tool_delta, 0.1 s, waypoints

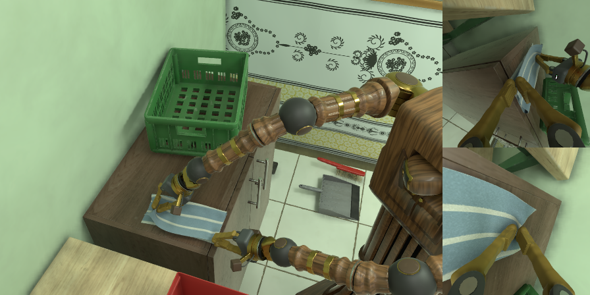R -202 1021 742, -63 78 1, -74 -60 31, 2. L -22 1025 626, -80 42 43, -37 -91 20, 1. Camera 1048, -1 72 69, 100 1 0

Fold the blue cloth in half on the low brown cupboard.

R496502499501500499498 L498501500501501499499
